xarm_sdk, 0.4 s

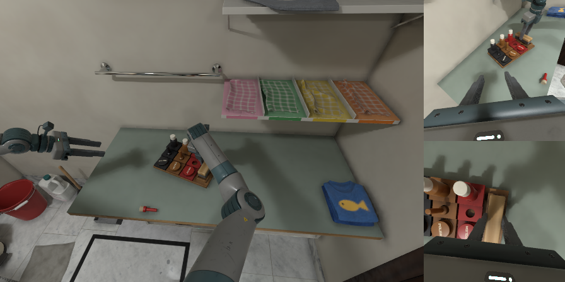R 750 -47 65, 21 -2 -98, -8 -100 1, 41. L 561 380 220, 63 -43 -65, -57 -82 0, 60. Base. Camera 194 -301 834, 66 26 -71, 35 -94 -3
right.set_servo_cartesian([750.5, -47.4, 64.6, 179.6, -12.2, -4.5])
right.set_gripper_position(274)
left.set_servo_cartesian([560.9, 380.3, 219.8, -179.8, -49.8, -35.0])
left.set_gripper_position(397)
base.move(0.0, 0.0, 0.0)

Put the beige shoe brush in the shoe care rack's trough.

right.set_servo_cartesian([751.0, -47.6, 57.1, 180.0, -12.2, -4.6])
right.set_gripper_position(207)
left.set_servo_cartesian([560.7, 380.2, 219.9, -179.8, -49.8, -35.0])
base.move(-0.1, 0.0, 0.0)
